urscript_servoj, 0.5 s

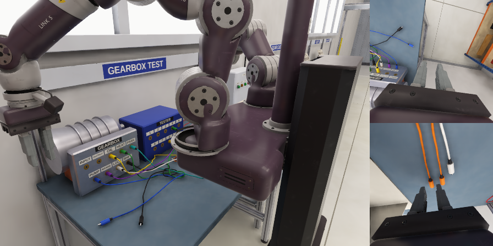R joints 30 43 63 53 -75 22 128, 399 -476 911, 3 -44 -90, 100 6 1, 27. L joints 41 -13 69 69 0 55 -40, 329 422 1176, 0 0 -100, -1 100 0, 25. Torso joints 889. Base. Camera -204 577 1431, 58 -73 -36, -78 -62 0
servoj([0.5237, 0.7457, 1.1048, 0.9194, -1.3119, 0.3819, 2.2267]) # right
rq_move(183) # right
servoj([0.7151, -0.2346, 1.2068, 1.2112, -0.0024, 0.9602, -0.7038]) # left
rq_move(187) # left
set_torso([0.889])
set_base([0.000, 0.000, 0.0000])

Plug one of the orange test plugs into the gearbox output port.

servoj([0.5426, 0.8774, 1.0865, 0.8080, -1.3336, 0.3742, 2.2306]) # right
servoj([0.7150, -0.2356, 1.2070, 1.2120, -0.0025, 0.9600, -0.7036]) # left
set_base([0.000, 0.000, -0.0001])
